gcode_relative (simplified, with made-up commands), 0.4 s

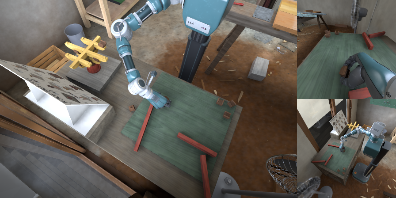R 443 60 873, -53 10 -84, 19 98 0, 31, tips 15 22 125, 24 69 126, 7 68 126, -10 40 66, -21 39 60. Base. Camera 855 236 1707, -38 -28 -88, -58 81 0

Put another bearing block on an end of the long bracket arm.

G91 G1 X0.2 Y0.4 Z15.2 A0.0 B0.0 C0.0 S14.5
M100 (thumb) 1.0 9.1 -1.8
M100 (index) -0.3 -4.4 -1.4
M100 (middle) -0.5 -3.6 -1.4
M100 (ring) 0.1 -0.1 -4.6
M100 (little) 0.2 -0.1 -2.4
